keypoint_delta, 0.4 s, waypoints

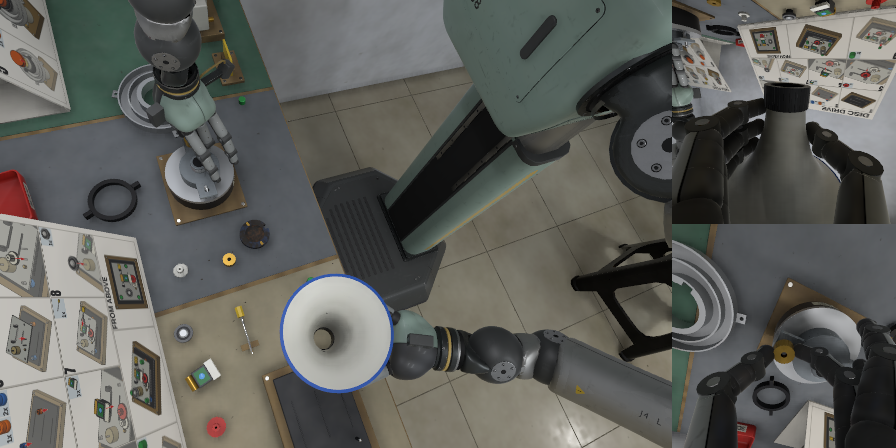R -118 680 396, 0 100 1, 77 0 -64, 17, tips 0 -18 145, 23 79 145, 0 17 146, -23 82 144. L 110 592 58, -99 12 10, -10 -3 -99, 38, tips 0 29 145, 23 -25 146, 0 -26 146, -23 -33 146. Base. Camera 766, 19 92 35, 98 -20 0

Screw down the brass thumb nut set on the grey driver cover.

R500500500491500491511499506t500497500i500500500m500503500r500501500 L500500500502500514499499485t500491498i500504499m500508498r500505499 B500500500
